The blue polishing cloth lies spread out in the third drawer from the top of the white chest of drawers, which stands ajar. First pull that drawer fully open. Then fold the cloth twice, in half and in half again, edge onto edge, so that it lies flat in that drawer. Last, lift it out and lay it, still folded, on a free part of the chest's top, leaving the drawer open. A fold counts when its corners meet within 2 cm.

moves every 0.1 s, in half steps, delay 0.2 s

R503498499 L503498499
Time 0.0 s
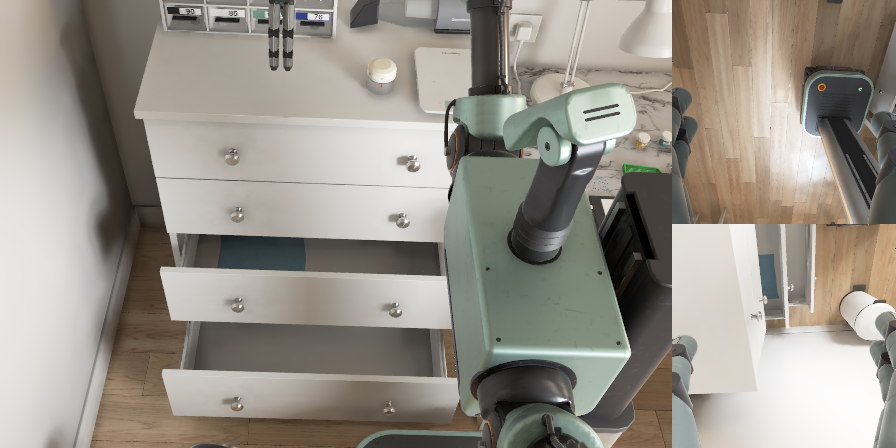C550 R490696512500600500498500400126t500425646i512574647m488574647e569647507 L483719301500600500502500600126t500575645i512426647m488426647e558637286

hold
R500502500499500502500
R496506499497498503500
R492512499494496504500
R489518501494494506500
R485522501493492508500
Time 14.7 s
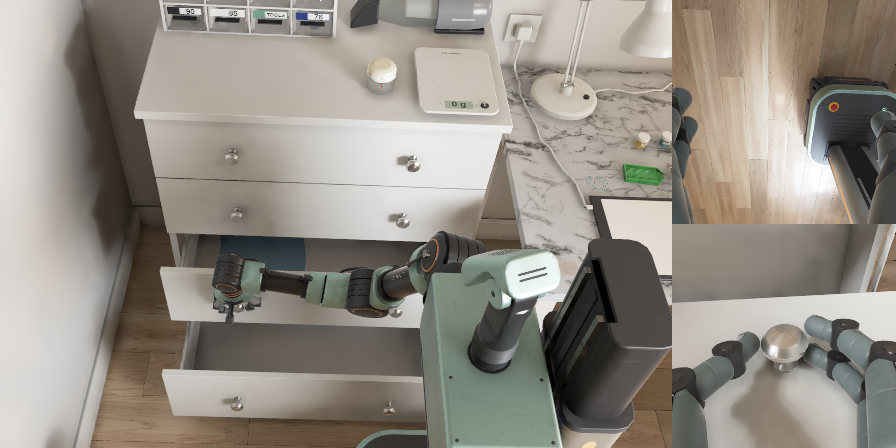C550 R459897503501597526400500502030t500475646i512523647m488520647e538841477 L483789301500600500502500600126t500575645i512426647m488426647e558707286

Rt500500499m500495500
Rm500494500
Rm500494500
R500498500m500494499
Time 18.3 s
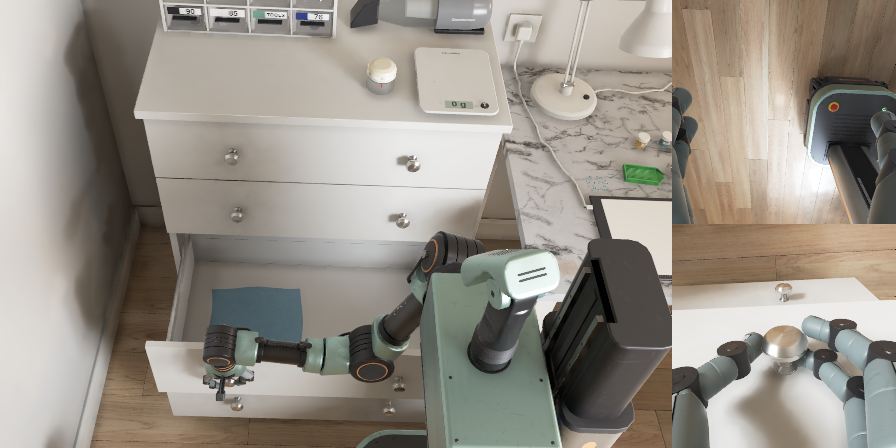C550 R458897451500599517400500501022t500478645i512521646m488511647e538846442 L483789301500600500502500600126t500575645i512426647m488426647e558707286

R501494485
R501494485
R501494484
R501494484
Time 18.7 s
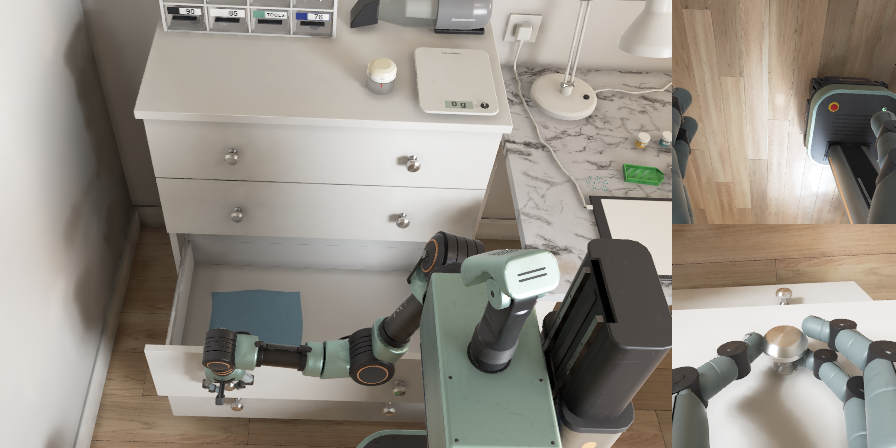C550 R458897449500599517400500501022t500478645i512521646m488511647e538846440 L483789301500600500502500600126t500575645i512426647m488426647e558707286

R501494484
R502496501
hold
hold
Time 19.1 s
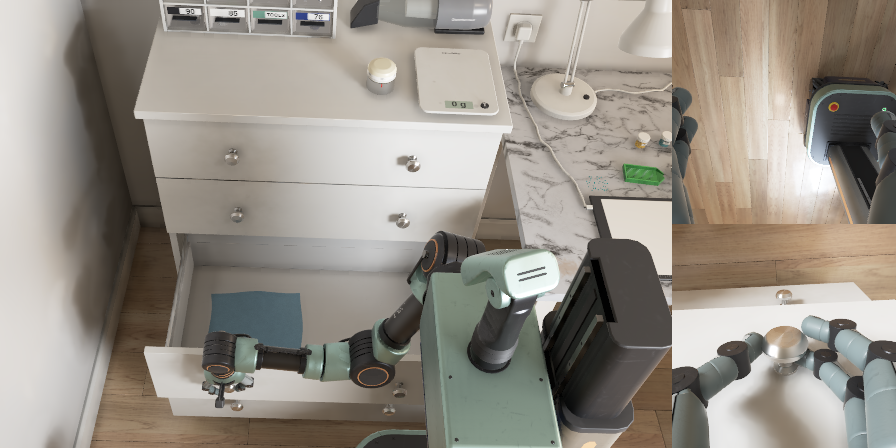C550 R458897448500599516400500501021t500478645i512521646m488511647e538846439 L483789301500600500502500600126t500575645i512426647m488426647e558707286

L502498501
hold
R501496498
R501494498t500516494i500487496m500487495
Rt500502500i500499500m500499500
Rt500499500i500501500m500501500
Rt500498500i500502500m500502500
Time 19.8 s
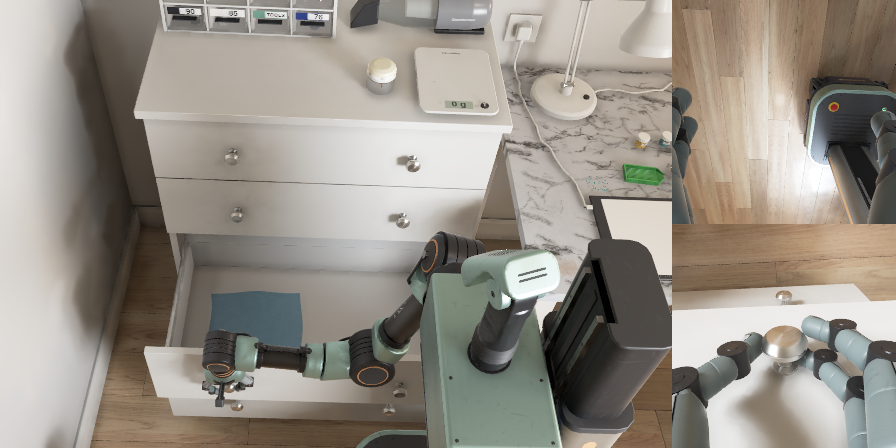C550 R458897448500599516400500501022t500477645i512521647m488512647e538846439 L483789301500600500502500600126t500575645i512426647m488426647e558707286

R500496500t500497499i500503499m500503499
Rt500493499i500506499m500510499
Rt500491500i500508500m500520499
Rt500494501i500505500m500521499
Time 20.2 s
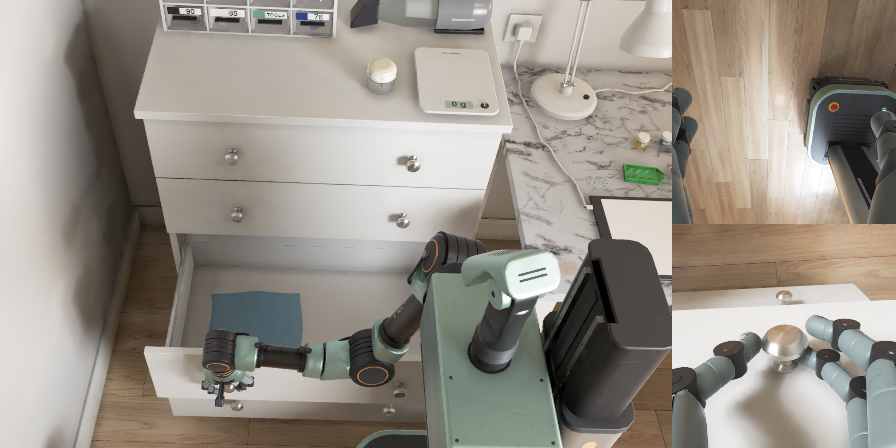C550 R458897448500599516400500501029t500474645i512524646m488514647e537845440 L483789301500600500502500600126t500575645i512426647m488426647e558707286

Rt500500501i500502500m500513499
Rm500502500
R502488501499500502500m500497501
R504468501497500508500m500496501
